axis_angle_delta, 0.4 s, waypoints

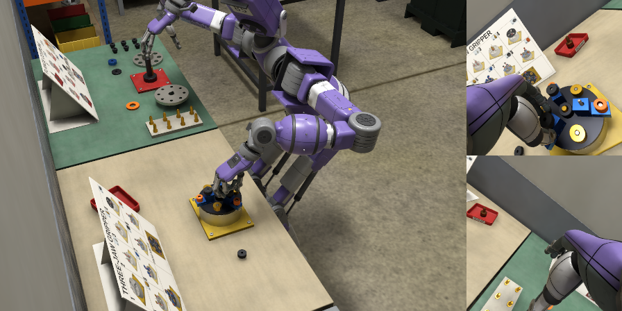R 422 -156 332, 0 0 -100, 100 0 0, 96, tips 15 -12 123, 21 106 124, 4 106 125, -13 107 122. L 426 391 124, -1 0 -100, -100 4 1, 31, tips 15 -24 125, 24 -70 125, 7 -70 126, -10 -40 66. Base. Camera 888 1447 1211, -32 -70 -64, -90 43 -2

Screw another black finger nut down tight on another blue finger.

right position: 0.0 0.0 0.0; rotation: 0.50 -0.81 0.32 0.1
left position: 0.1 0.0 0.0; rotation: 0.00 0.00 1.00 51.9; thumb: 0.0 0.0 0.0; index: 0.0 0.0 0.0; middle: 0.1 0.0 0.0; ring: 0.0 0.0 0.0
base: 0.0 0.0 0.0
